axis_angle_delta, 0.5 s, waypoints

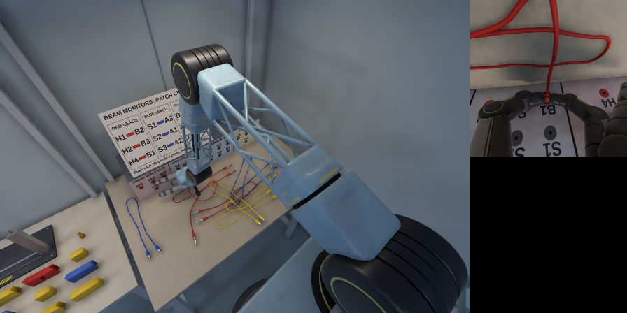R 821 15 44, 63 8 -77, 6 99 15, 5, tips 0 -18 159, 30 126 156, 0 11 161, -30 127 155. Camera 142 217 952, 51 -42 -75, -64 -77 0

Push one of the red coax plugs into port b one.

position: -0.2 0.1 -0.1; rotation: 0.06 -0.70 0.71 0.7; gripper: 0.7; thumb: 0.0 -0.1 0.0; index: 0.0 0.0 -0.1; middle: 0.0 0.1 0.0; ring: 0.0 0.1 0.0
